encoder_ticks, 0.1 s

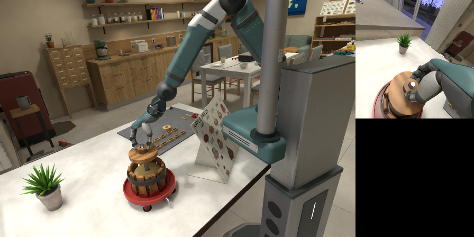R joints -68 25 121 -1 34, 229 500 228, -29 18 -94, 75 66 -11, 31, tips 15 22 124, 23 68 125, 6 68 125. Torso joints 728. Base. Camera -476 643 656, 83 -36 -42, -43 -90 -9
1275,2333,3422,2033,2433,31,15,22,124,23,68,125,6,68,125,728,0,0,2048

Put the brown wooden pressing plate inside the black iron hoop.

1276,2388,3425,1974,2433,16,16,41,119,22,57,123,6,60,122,728,0,0,2048
